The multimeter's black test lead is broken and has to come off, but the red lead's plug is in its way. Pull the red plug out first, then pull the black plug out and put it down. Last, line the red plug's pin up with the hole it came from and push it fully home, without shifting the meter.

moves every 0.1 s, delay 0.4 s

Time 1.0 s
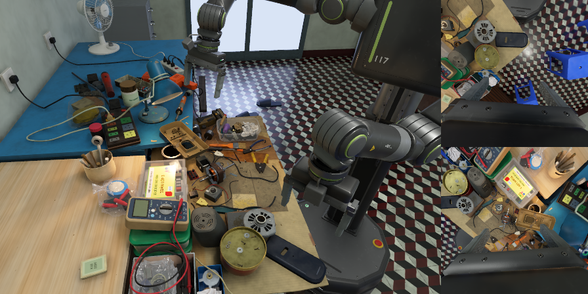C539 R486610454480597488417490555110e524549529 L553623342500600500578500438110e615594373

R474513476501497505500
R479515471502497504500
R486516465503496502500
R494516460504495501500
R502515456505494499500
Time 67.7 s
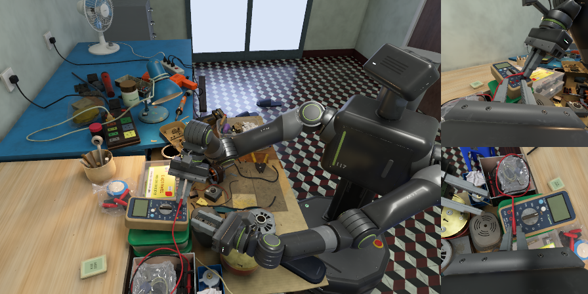C539 R477668388475587457403478512008e511674456 L488665373412502548548515587026e605674371

hold
R501501500
hold
R501500500
R501499500
R502499500
R502499500
hold
R501499501
hold
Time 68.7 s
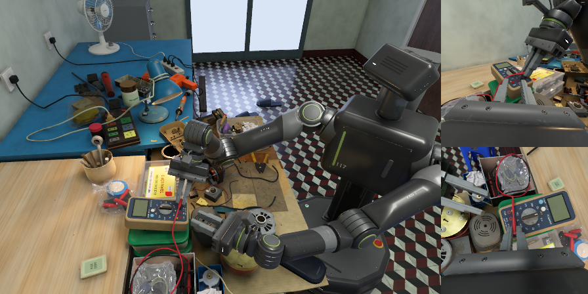C539 R477668388475587457403478512008e511674456 L488665373412502548548515587026e605674371

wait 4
R502498500
hold
R502497500
R502496500
hold
hold
hold
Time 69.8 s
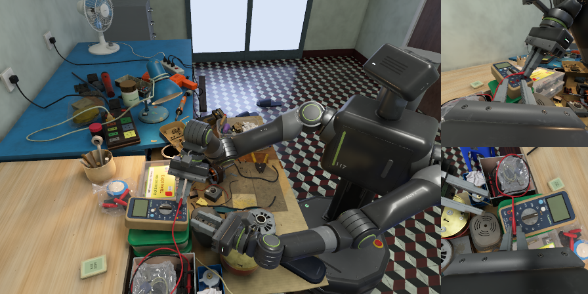C539 R477668388475587457403479512008e511674456 L488665373412502548548515587026e605674371

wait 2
R501498501 L504498500
R501499501 L506498499
L507498498
R501500501500500501516 L507499497
L507498497
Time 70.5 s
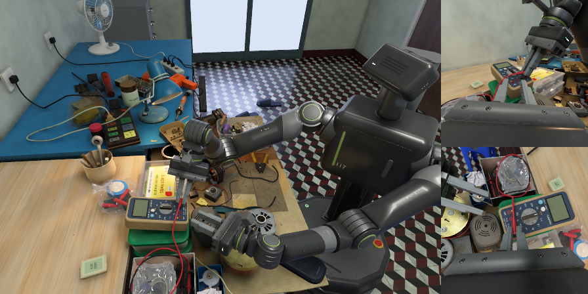C539 R477667388476587457403479512008e511673456 L488665372412502548548515587026e606675371

L508498497
L508497497
L508498497
L508497497
R502498500 L508497496500500500540
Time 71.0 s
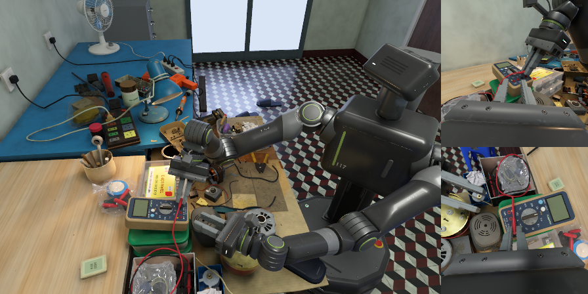C539 R477667388475587457403478512014e511674456 L491664371412502548547515587026e607678370

R502497500 L508497496500500500540
R503495500 L509497496500500501540
R503493500 L509497496500500501540
R503492500500500500516 L508497496500500500540
R503493501 L508498497500500500540
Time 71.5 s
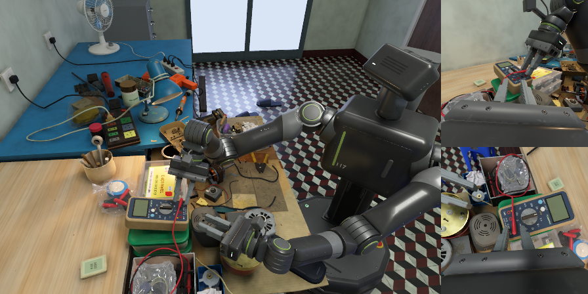C539 R477667388475587457403478512024e511674456 L495663368412502548547515587026e609681369

R503493501500500500540 L507498498
R502493501500500500540 L506498498
R502494501500500500540 L506497497
R502495500500500500540 L506498498
R502496500500500500531 L505498499
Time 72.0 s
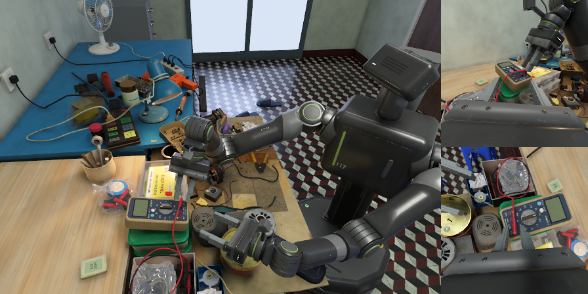C539 R478664388475587457403478512024e510672455 L498663366412501548547516587066e611684369

L504498500
hold
hold
hold
hold
